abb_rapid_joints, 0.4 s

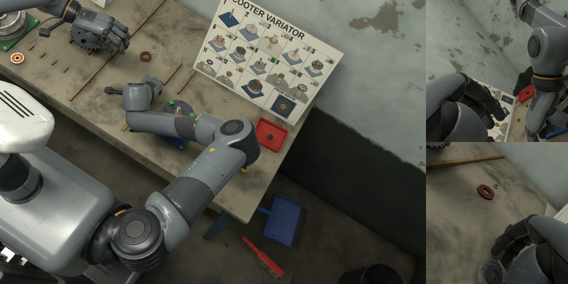R joints 85 31 -110 107 32 -60 111, 513 72 20, 0 0 -100, 98 18 0, 56, tips 16 11 123, 27 83 125, 6 83 125, -13 40 67. L joints 23 82 -26 111 145 -45 -70, 519 190 186, 16 -51 -84, -25 81 -54, 31, tips 17 -23 123, 26 -70 124, 6 -71 125, -15 -71 121. Torso joints 664. Base. Camera 23 -277 1106, 41 7 -91, 52 -84 17
T_ROB_R: MoveAbsJ [85.0,30.9,-110.1,107.0,32.4,-60.2,111.2], vmax, fine, tool0;
T_ROB_R: g_MoveTo 55.7;
T_ROB_R: Set_thumb [16.3,10.8,123.5];
T_ROB_R: Set_index [26.8,82.9,124.6];
T_ROB_R: Set_middle [5.6,83.0,124.9];
T_ROB_R: Set_ring [-13.1,40.3,66.7];
T_ROB_L: MoveAbsJ [23.3,82.1,-25.6,110.8,145.0,-45.4,-70.2], vmax, fine, tool0;
T_ROB_L: g_MoveTo 31.2;
T_ROB_L: Set_thumb [16.8,-22.8,123.5];
T_ROB_L: Set_index [25.7,-70.4,124.4];
T_ROB_L: Set_middle [5.6,-70.6,124.8];
T_ROB_L: Set_ring [-14.7,-71.1,121.1];
Set_torso [664.4];
Set_base [0.0,0.0,0.0];

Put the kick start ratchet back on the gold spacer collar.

T_ROB_R: MoveAbsJ [85.0,30.9,-110.2,106.9,32.3,-60.1,111.2], vmax, fine, tool0;
T_ROB_R: g_MoveTo 45.0;
T_ROB_R: Set_thumb [16.3,16.8,123.5];
T_ROB_R: Set_index [26.9,77.9,124.6];
T_ROB_R: Set_middle [5.6,78.0,124.9];
T_ROB_R: Set_ring [-13.2,40.3,66.2];
T_ROB_L: g_MoveTo 30.7;
T_ROB_L: Set_thumb [16.7,-22.8,123.5];
T_ROB_L: Set_index [25.8,-69.8,124.3];
T_ROB_L: Set_middle [5.6,-70.4,124.8];
T_ROB_L: Set_ring [-15.1,-71.0,121.1];
